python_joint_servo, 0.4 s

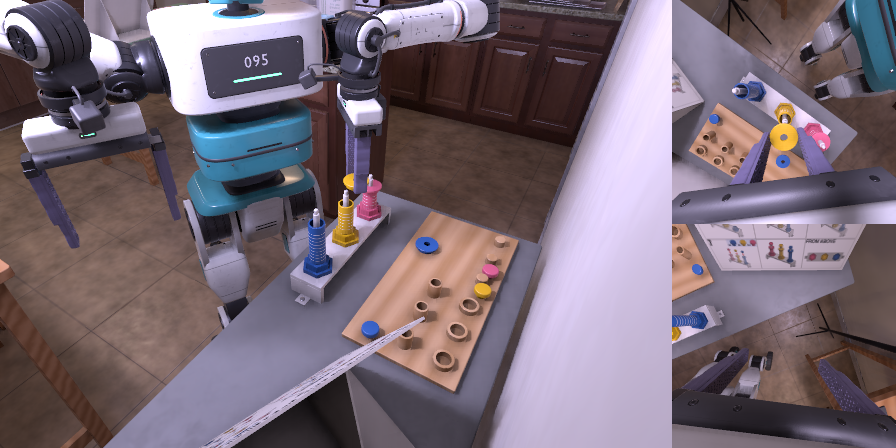R joints -27 127 40 111 -57 85 -140, 393 -299 247, 0 0 -100, 0 -100 0, 128. L joints 109 33 -91 114 107 -92 -24, 373 103 196, 1 0 -100, -96 26 0, 49. Torso joints 379. Base. Camera 960 -245 626, -69 36 -62, 46 89 0
right.servo_j([-0.473, 2.220, 0.698, 1.933, -0.997, 1.480, -2.435])
right.gripper.move(0.128)
left.servo_j([1.895, 0.582, -1.593, 1.994, 1.875, -1.604, -0.424])
left.gripper.move(0.049)
torso.move(0.379)
base.move(0.000, 0.000, 0.000)

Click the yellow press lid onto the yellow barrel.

right.servo_j([-0.473, 2.219, 0.698, 1.933, -0.998, 1.480, -2.435])
left.servo_j([1.891, 0.539, -1.585, 2.008, 1.880, -1.588, -0.368])
left.gripper.move(0.039)
